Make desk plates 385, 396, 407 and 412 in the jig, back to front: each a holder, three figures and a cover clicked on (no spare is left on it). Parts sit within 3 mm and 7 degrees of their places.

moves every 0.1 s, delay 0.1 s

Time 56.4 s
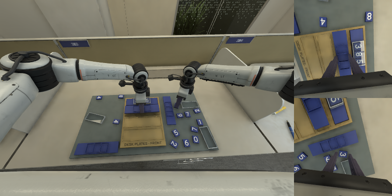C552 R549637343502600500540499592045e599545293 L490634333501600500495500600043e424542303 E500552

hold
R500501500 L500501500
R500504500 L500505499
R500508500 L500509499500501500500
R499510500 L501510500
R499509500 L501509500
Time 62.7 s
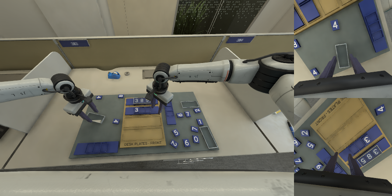C552 R516630328500600502424499565043e583542301 L417636318499600501475501403054e372539267 E500552

R559504496500460500500e546493476
R557506497500462499500
R546510497499469499500
R532513497499478499500
R516511498500488500500
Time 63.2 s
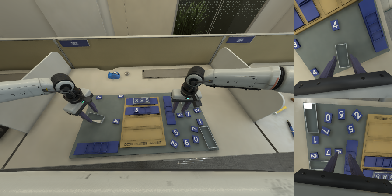C552 R546633326499600501400499499043e607540288 L417636318499600501475501403054e372539267 E500552

R505507499
R501503500
R500501500500500499500
hold
hold
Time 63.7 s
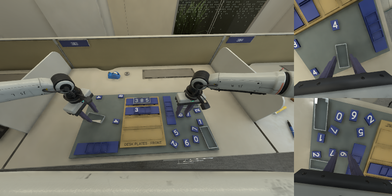C552 R551636325499600501401499488043e609541286 L417636318499600501475501403054e372539267 E500552

R500504501
R499509501500501500500
R499511500
R499510500
R499506500
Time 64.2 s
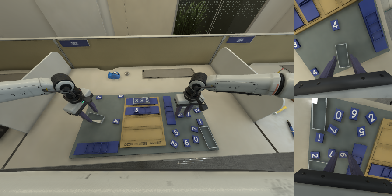C552 R551639325499600501401499489043e608542287 L417636318499600501475501403054e372539267 E500552

R499503500500500500491
hold
hold
hold
hold
hold
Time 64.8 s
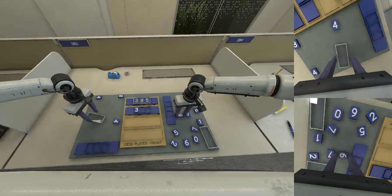C552 R550641325499600501401500489043e607543287 L418636318499600501475501403054e372539267 E500552

hold
hold
R500499500
R500496500500500500496
R500492500
R496484500500498500500
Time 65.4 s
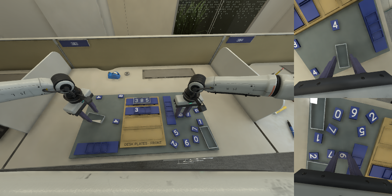C552 R550640325499600501401499489038e608543287 L417636318499600501475501403054e372539267 E500552

R490477500500494500500
R477477501500484500500
R463480503500473500500e475489519
R451488505500463500500
R443495506500457500500
